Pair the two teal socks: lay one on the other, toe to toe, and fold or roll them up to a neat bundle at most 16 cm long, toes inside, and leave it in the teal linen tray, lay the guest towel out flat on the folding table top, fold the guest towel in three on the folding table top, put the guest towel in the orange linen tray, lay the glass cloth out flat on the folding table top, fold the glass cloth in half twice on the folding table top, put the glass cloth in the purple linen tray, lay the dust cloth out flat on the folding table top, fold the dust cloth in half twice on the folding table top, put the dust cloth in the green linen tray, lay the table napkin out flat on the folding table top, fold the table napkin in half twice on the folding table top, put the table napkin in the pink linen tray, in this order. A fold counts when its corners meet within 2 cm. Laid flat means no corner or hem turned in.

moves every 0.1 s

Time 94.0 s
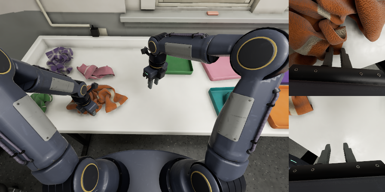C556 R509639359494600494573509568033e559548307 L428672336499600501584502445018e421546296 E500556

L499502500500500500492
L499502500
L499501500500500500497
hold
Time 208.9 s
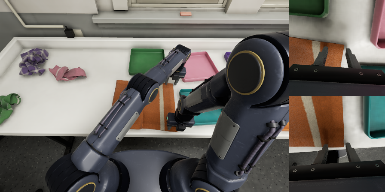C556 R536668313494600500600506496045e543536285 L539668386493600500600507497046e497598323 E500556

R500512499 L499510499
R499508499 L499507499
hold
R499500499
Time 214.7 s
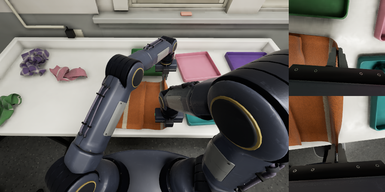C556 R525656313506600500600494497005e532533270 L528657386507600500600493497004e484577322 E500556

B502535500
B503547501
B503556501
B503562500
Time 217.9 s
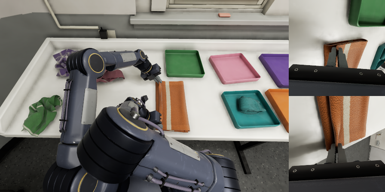C556 R520667315559581498581441497005e488558266 L524667388559581498581441497004e453579332 E500556

R499502499
hold
hold
hold
hold
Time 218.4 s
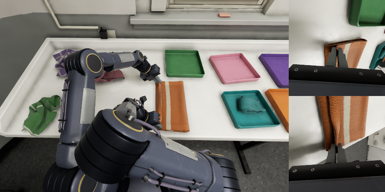C556 R519667315561579498579439497005e487560266 L523667388561579498579438497004e451580333 E500556

hold
R504498499500500500515 L503498499500500500515
R506496499500500500519 L506496499500500500519
R505493499 L505493499
R501491499500500500521 L500492499500500499513
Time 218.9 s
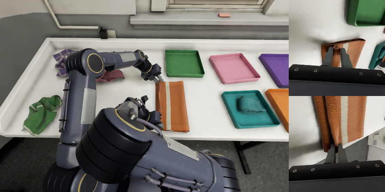C556 R521666315561579497579439497014e488559266 L525666388561579498579439497024e452579332 E500556

R495490499 L495490500
R491489500 L492489500500500500500
R490491500 L491490500
R492493500500500500506 L491493499500500501506
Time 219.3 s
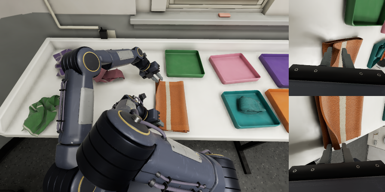C556 R518662315561579497579439497026e489557264 L522662388562579498579438497025e450577331 E500556

R495495500501500504500 L493495499500500505500
R498496499501500509505 L496495499500500509505
R500497499501500512500 L499495498501500512500
R499497500500500512505 L498496498501500512505
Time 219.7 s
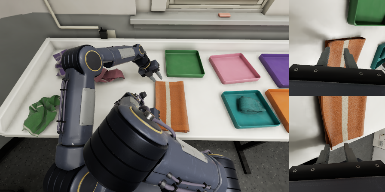C556 R516660315553585498585447496037e494552264 L520660388553585498585447497036e454573329 E500556

R499496500500500512500e521484503 L498496499500500512500
R499496499501500512505e521484502 L498496499500500512505
R499496499501500512500e523484503 L499496498500500512500
R499496499501500511500 L499496499501500512500
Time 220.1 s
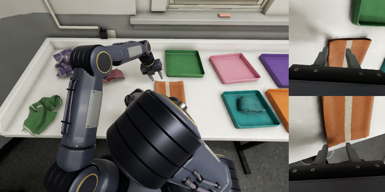C556 R515659315537593499593463496047e503545265 L519659388538592498592462497046e462571327 E500556

R500498499500500507500 L499498499
R500499499500500503500 L499499499500500503500
hold
hold
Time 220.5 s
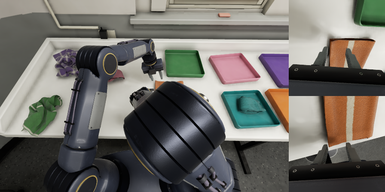C556 R515658315531595499595469496047e508542266 L518659388531595498595469497046e466570326 E500556

R500501499500500503500 L501500499501501503500
R500502499500500506500 L502501499501501506500
R501504499501500510500 L503503499501500510500
R501505499501500512500 L503505499501500512500
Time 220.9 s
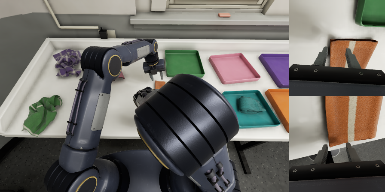C556 R515659315523597499597477496047e512540268 L519659388524597499597476496046e470571325 E500556

R501505499501500513500 L503505498501500513500
R500505499501500513500 L502505499501500513500
R499505499501500513500 L502505499501500514500
R499505499500500513500 L502506499501500514500
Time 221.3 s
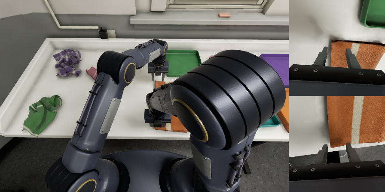C556 R515662315505600500600495496047e523537275 L519662388505600500600495496046e480576324 E500556

R500504500500500511500 L502504499501500511500
R500503499500500508500 L501502499500500507500
L500500499500500504500
hold
